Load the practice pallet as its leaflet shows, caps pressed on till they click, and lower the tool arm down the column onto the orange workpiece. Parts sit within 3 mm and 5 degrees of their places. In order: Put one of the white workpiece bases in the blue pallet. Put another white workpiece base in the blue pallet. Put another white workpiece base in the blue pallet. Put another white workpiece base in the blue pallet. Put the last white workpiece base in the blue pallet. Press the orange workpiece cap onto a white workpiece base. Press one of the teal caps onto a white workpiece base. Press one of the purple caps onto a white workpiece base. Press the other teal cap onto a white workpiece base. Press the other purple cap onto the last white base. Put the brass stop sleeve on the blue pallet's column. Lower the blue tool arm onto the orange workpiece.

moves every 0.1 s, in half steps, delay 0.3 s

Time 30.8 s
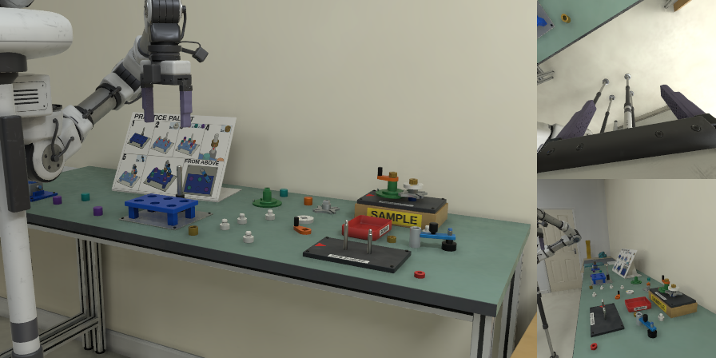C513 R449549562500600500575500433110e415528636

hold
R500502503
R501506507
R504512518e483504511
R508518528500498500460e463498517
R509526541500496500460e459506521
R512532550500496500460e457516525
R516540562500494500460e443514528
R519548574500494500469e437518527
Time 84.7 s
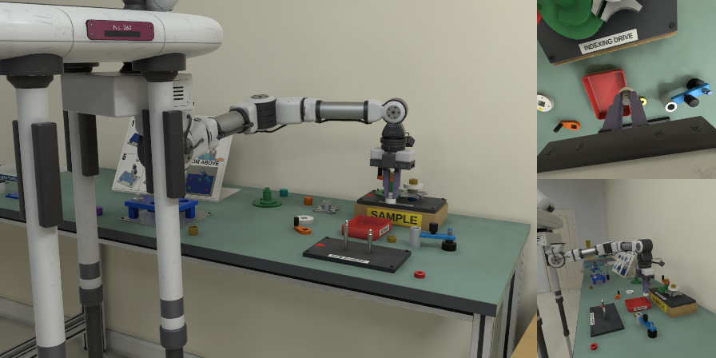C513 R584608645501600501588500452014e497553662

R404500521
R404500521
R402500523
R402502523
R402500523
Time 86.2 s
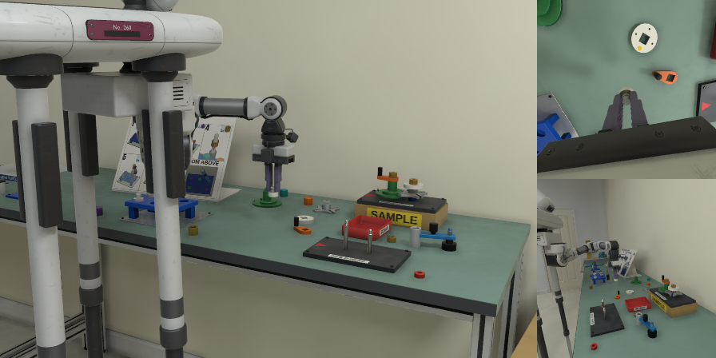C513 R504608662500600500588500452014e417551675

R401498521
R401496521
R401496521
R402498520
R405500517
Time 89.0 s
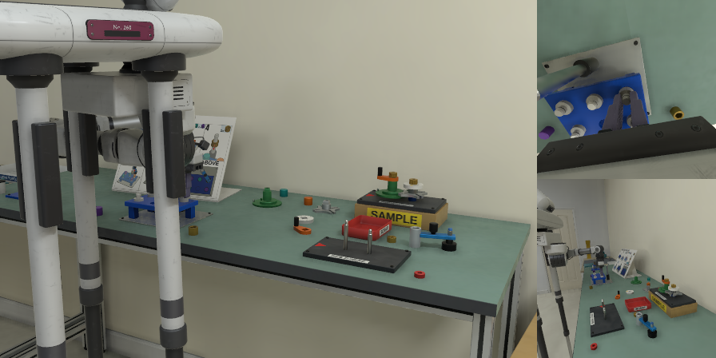C513 R441616676500600500588500452014e363566630

hold
hold
R500502500500500500532
hold
hold
hold
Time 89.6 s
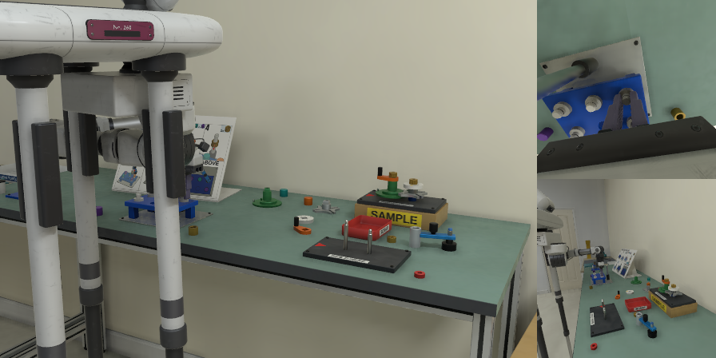C513 R441617676500600500588500452014e363566630

hold
hold
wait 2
R500492500
R500484500
R501476501
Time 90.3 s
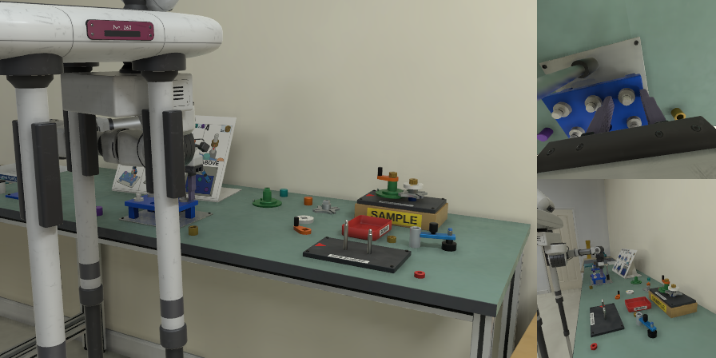C513 R441618676500600500588500452046e363566630

R504472501
R514474506
R525480512
R542488520
R558494528
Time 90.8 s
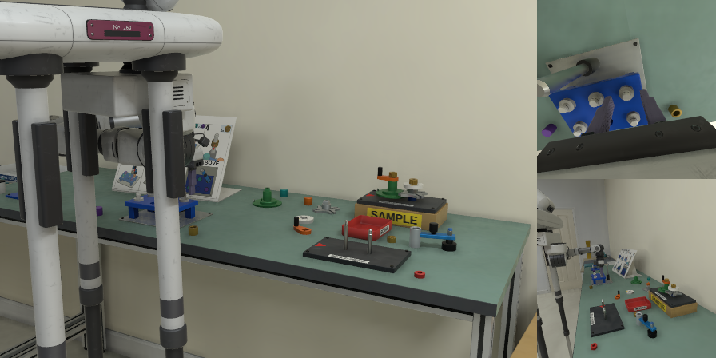C513 R441613676500600500588500452046e363564631

R573498535
R582500541
R587502544
R590504544
R593502544
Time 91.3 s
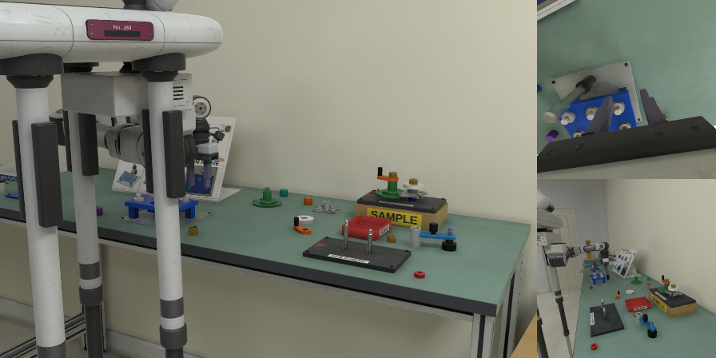C513 R454610682500600500588500452046e372561645

R594500545
R594500545
R593500544
R591498542
R590498544
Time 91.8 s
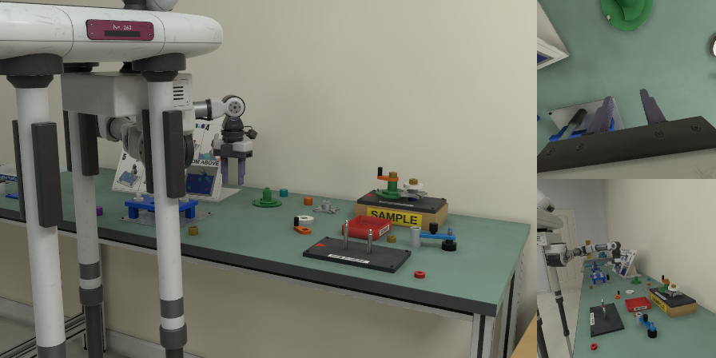C513 R479610694500600500588500452046e393559665

R590500546
R590502546
R589500545
R589498542
R582502538
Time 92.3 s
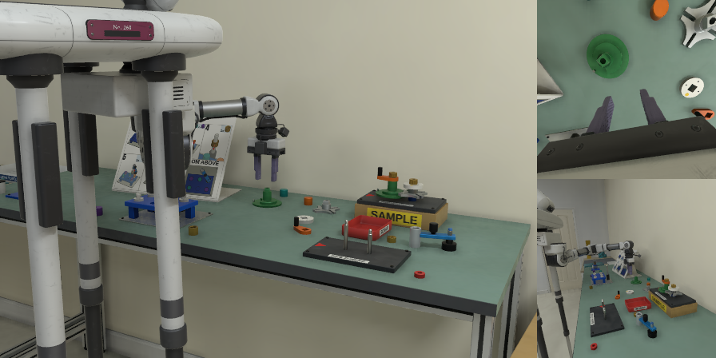C513 R504610706500600500588500452046e418557677

R573508535
R562516529
R549522525
R535532519
R525542514
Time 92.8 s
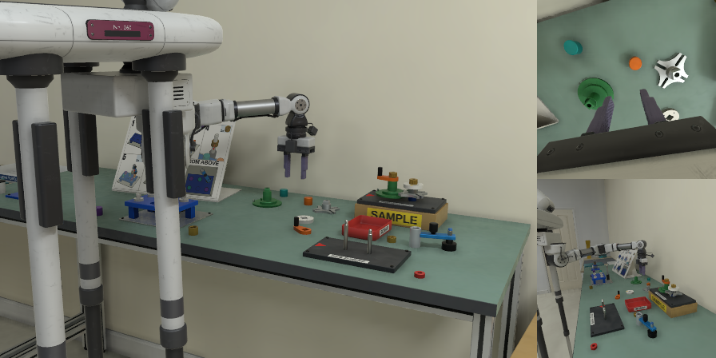C513 R526611716499600500588500452046e444558680

R517552509
R507560504
R500556500
R497548500
R497532500
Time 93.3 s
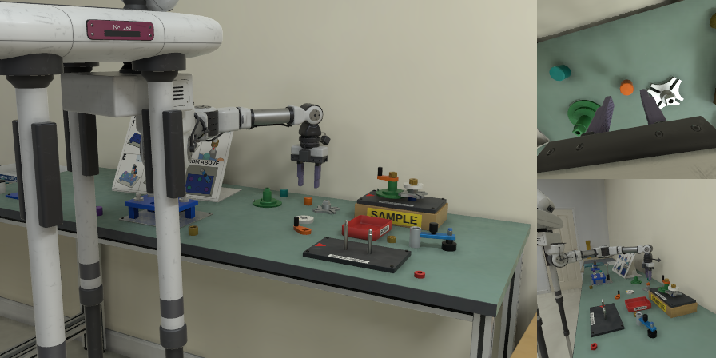C513 R536620721500600500588500452046e455563680

R499522499
hold
R500502500
hold
hold
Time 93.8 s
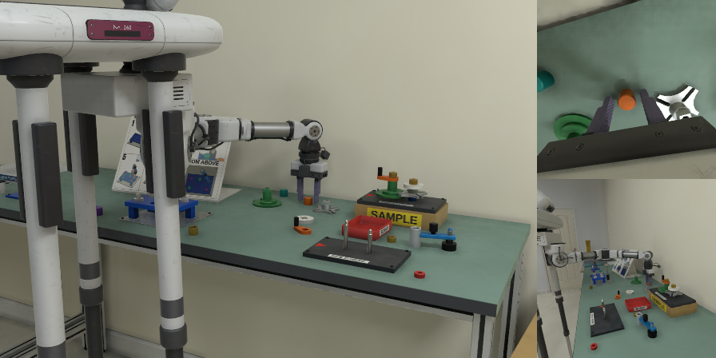C513 R536632721500600500588500452046e455568680

hold
R500500497500500500460
R499500496500500500460
R499500499500500500460
R499500501500500500460
R500500500500500500471
hold
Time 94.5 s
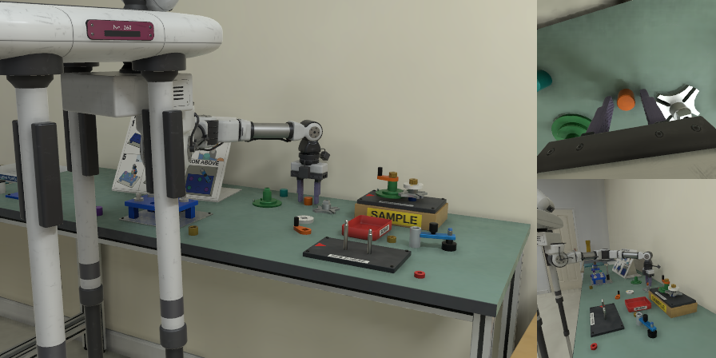C513 R536632720500600500588500452043e455568680

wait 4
R500492500
R500484500
R499470501
R499456501
R497440497
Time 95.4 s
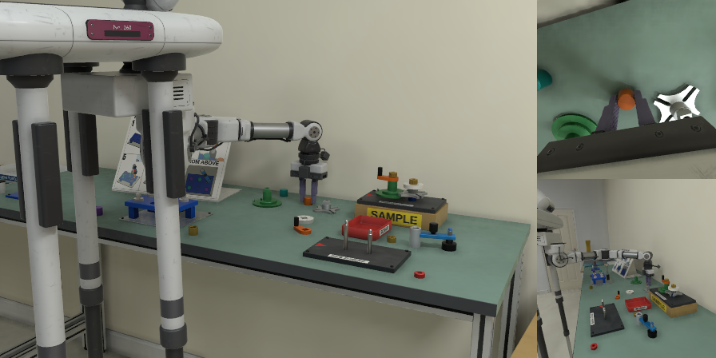C513 R535631720500600500588500452027e455568680

R494430494
R490430493
R485438490e483476500
R475452488
R466464485
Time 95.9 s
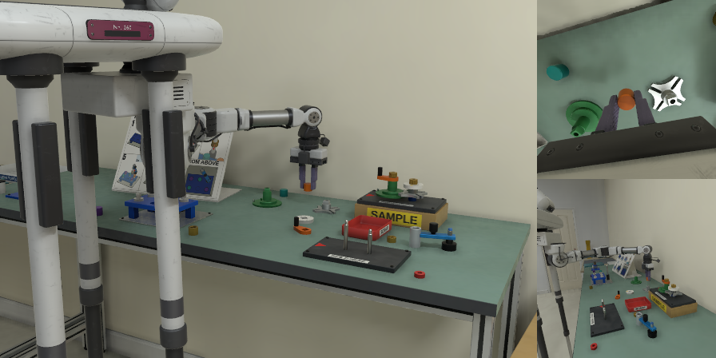C513 R535618720500600501588500452027e453561680

R458476482
R449488477
R437496470
R427500465
R417500461
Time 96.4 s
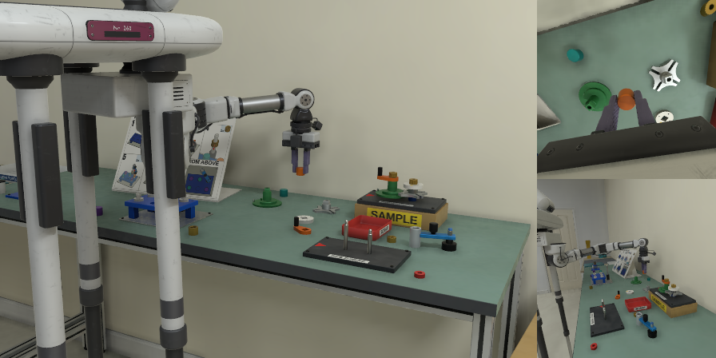C513 R529606717500600501588500452027e445556680

R410498459
R409498458
R410498456
R410500454
R409502455
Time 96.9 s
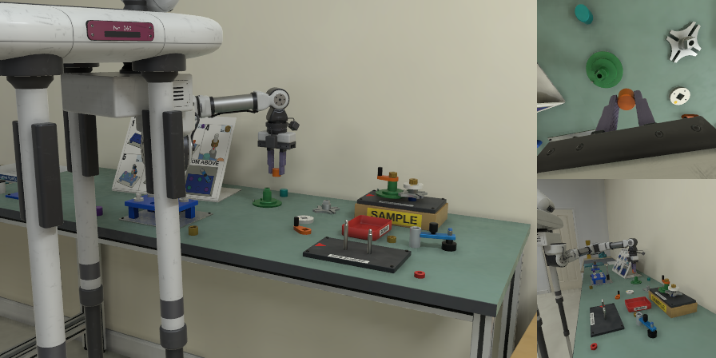C513 R507605707500600501588500452027e421555677

R409502455
R409500455
R409500455
R407502456e422518437
R407500456e423518430
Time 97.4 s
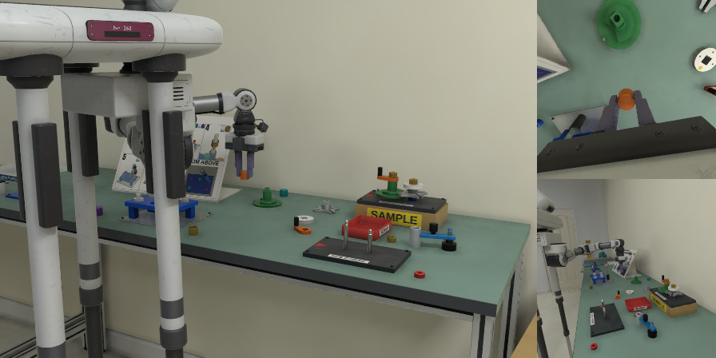C513 R482605695500600501588500452027e397556667

R410500456
R416500459
R424502465
R437506472
R452512480
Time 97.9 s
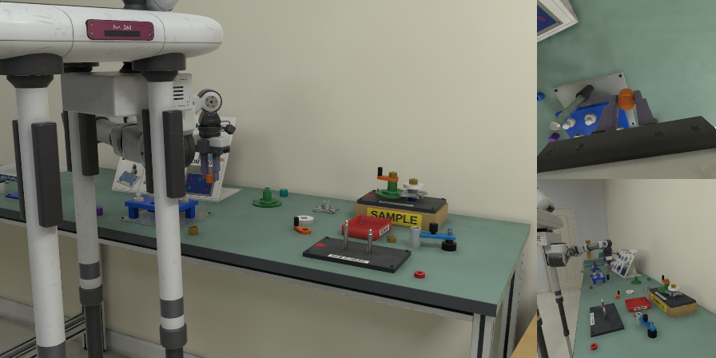C513 R458605683500600501588500452027e375559648

R468520487
R482524493
R493522496
R499516499
R500510500
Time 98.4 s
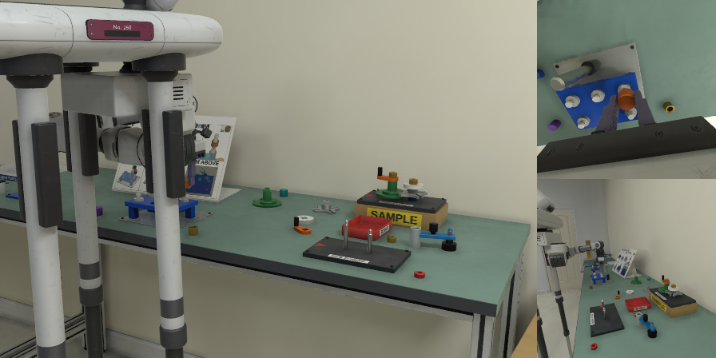C513 R442608676500600500588500452027e364563632

hold
hold
hold
R497500500
R494502503
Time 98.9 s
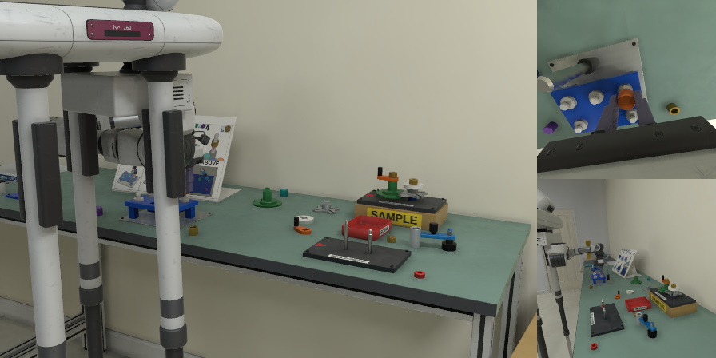C513 R441612675500600500588500452027e363565631

R496504501
R499506501
R499506501
R500506503
R500508500
R500510500
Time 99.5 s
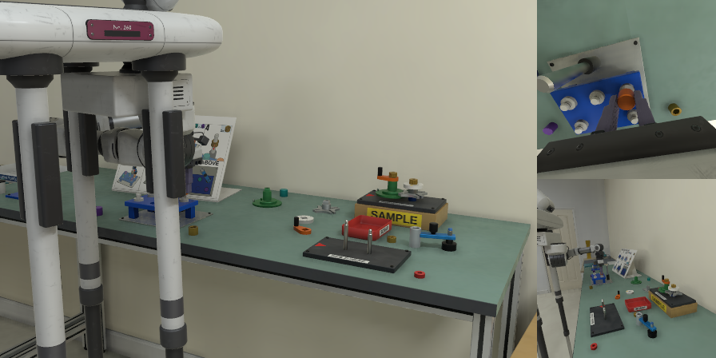C513 R440613676500600500588500452027e363566631

R499510501
R500508500
R500508500
R499508501
R499506501
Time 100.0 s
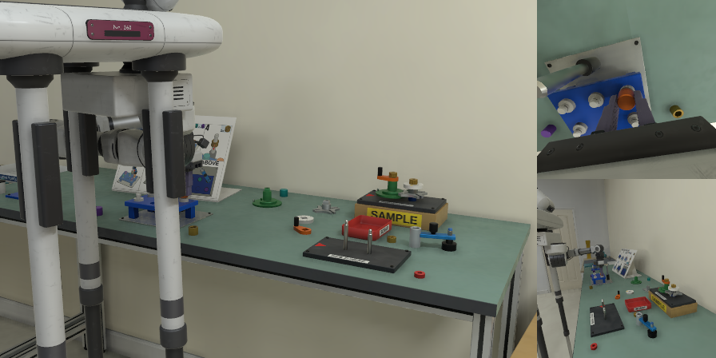C513 R440615676500600500588500452027e363567631

R499506501
hold
hold
R497504503
hold
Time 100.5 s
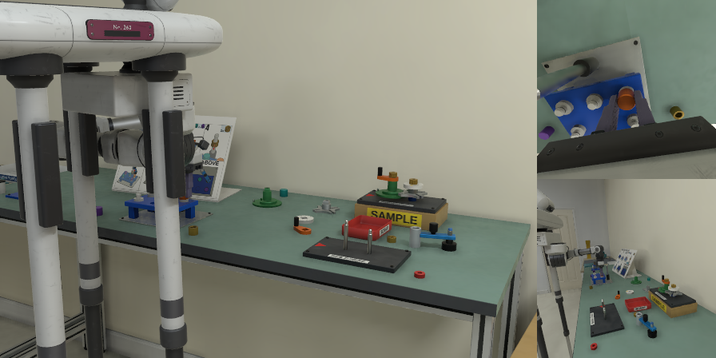C513 R441616676500600500587500452027e363567630

hold
R496506501
R496510501
R496512501
R497514503
R499516501
R499518501
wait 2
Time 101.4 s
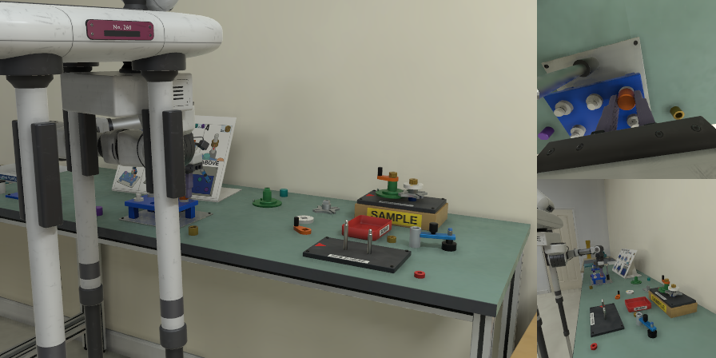C513 R441616676501600500587500451027e363568630

R497512503
R496508501
R497504503
R499498501
R499496501
R497494503
hold
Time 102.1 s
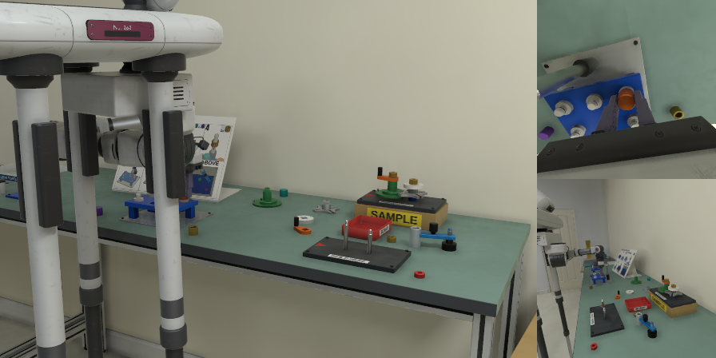C513 R441616676500600500587500452027e363568630

hold
hold
R499498501
R500500500
hold
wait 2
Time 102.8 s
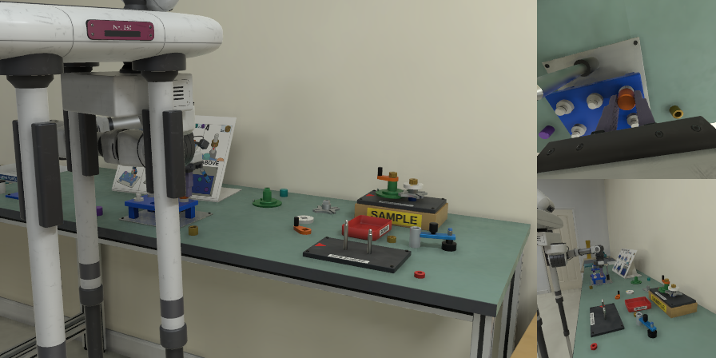C513 R441615676500600500588500452027e363567630

R501502501
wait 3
R500502500
R500504500
hold
hold
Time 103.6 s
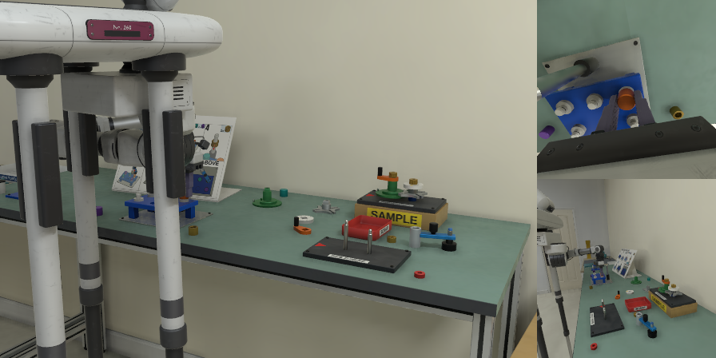C513 R441616676500600500588500452027e363567631

R500502500500500500519
hold
hold
hold
hold
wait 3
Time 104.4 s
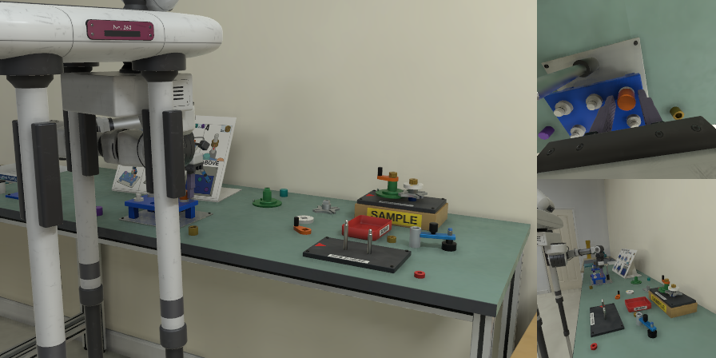C513 R441616676500600500588500452046e363567631

R500494500
R500486500
R499474501
R499464501
R497464503
R493468504
R483476508
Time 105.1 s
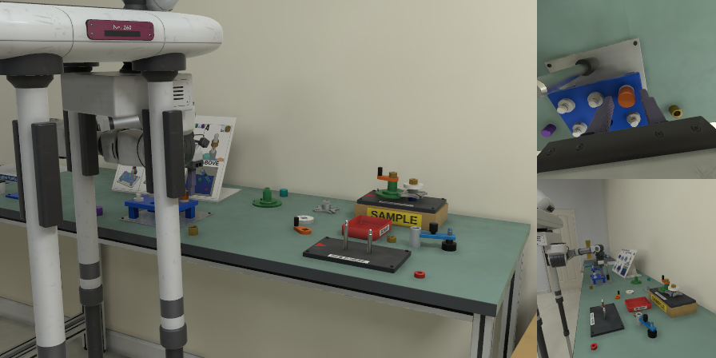C513 R441613676500600500588500452046e363566631

R472484517
R457492525
R446498533
R434500542500496500500
R423498547500492500500
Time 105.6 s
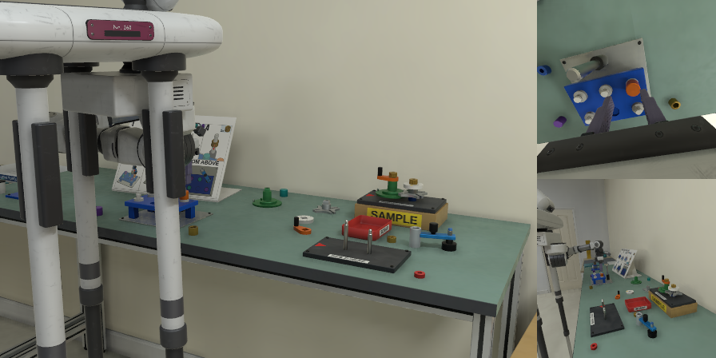C513 R437606678500600500588500452046e362562629

R419498548500484500500e492488477
R416500548501476501500e495490483
R416502548501472501500e497508491
R419504548500472500500
R417502550500472500500
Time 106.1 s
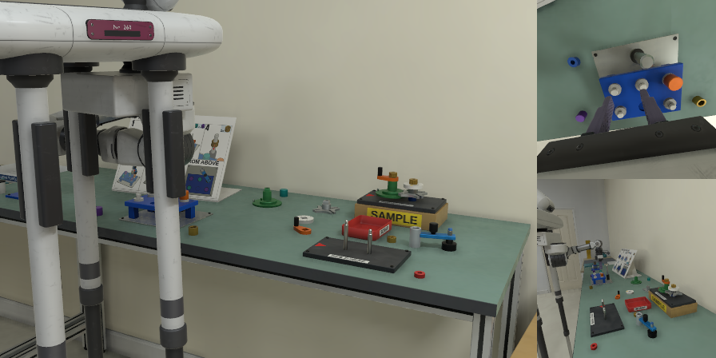C513 R419605689501600500591499457046e359562623

R417498550501474501500
R417496550501474501500
R417498550501472501500
R417498550501472501500
R419498548501472501500
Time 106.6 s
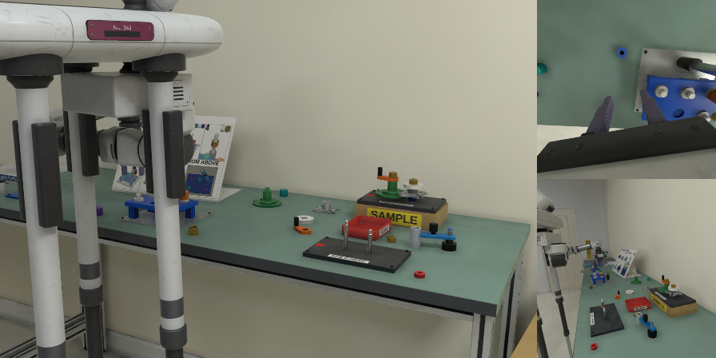C513 R396605703501600500598499482046e359563622

R420500550501472501500
R420502550501474501500
R426502547501474501500
R433502543501472501500
R440508539500472500500
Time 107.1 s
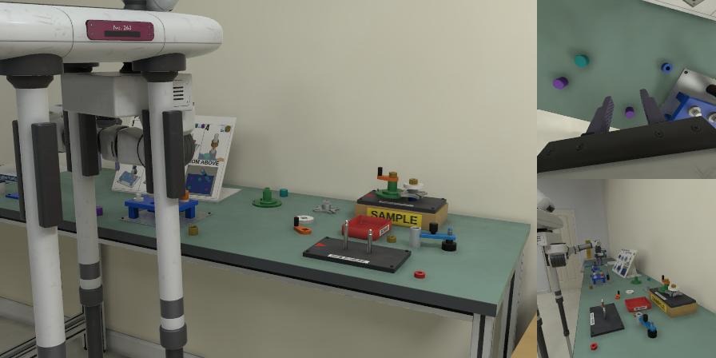C513 R374605716500600500600500508046e362561628

R450516535500472500500
R463528528500472503500
R473538521500474503500
R481546515501474501500
R489552511501474501500
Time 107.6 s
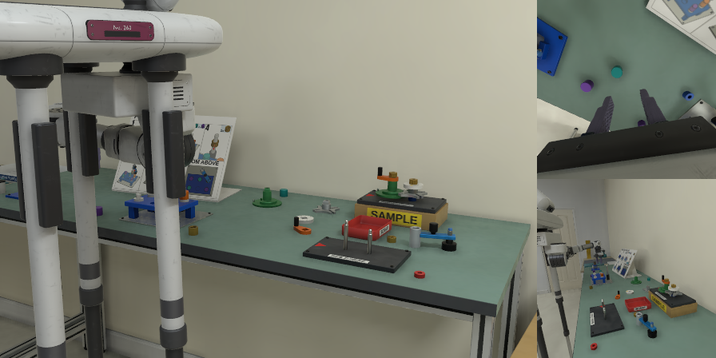C513 R356607727501600500594499533046e367560638

R494562506501482501500
R497566503500492500500
R499558501
R499544501
R500532500
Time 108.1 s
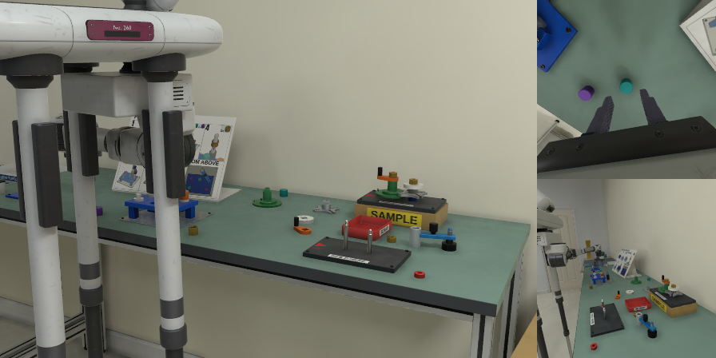C513 R351620731500600500584500554046e370566642

R500520500
R500510500
hold
hold
hold
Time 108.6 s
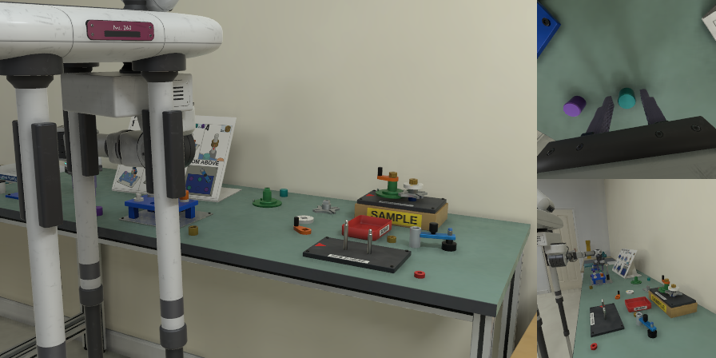C513 R351631731500600500584500554046e370571643

R501500501500500500460
R501500501500500500460
R500500500500500500460
hold
R500500500500500500470
hold
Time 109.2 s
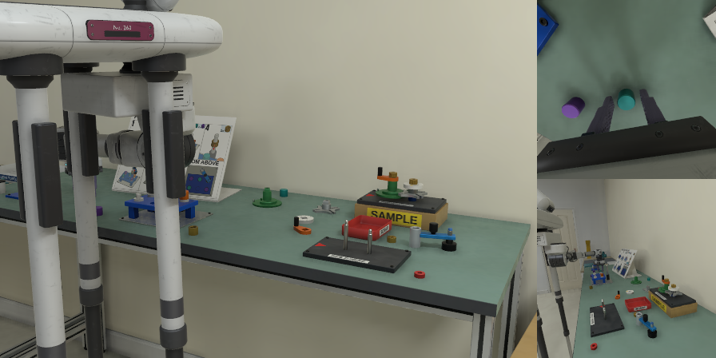C513 R351631731500600500584500554037e370572643

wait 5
R500494500
R500486500
R500472500
R500458500
R500442500
